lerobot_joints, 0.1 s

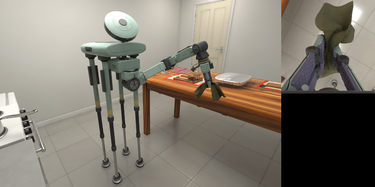R joints -81 107 66 95 -95 -99 -47, 701 286 1035, 28 18 -94, 50 -87 -2, 11. Torso joints 587. Camera 1134 -665 1339, -72 60 -35, 65 76 -3
{"j1.pos": -80.9, "j2.pos": 107.2, "j3.pos": 66.2, "j4.pos": 94.6, "j5.pos": -94.6, "j6.pos": -99.2, "j7.pos": -46.7, "grip.pos": 9, "t1.pos": 587.5}

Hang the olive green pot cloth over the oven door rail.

{"j1.pos": -80.0, "j2.pos": 107.0, "j3.pos": 65.4, "j4.pos": 97.5, "j5.pos": -94.3, "j6.pos": -98.8, "j7.pos": -48.0, "grip.pos": 5, "t1.pos": 587.5}
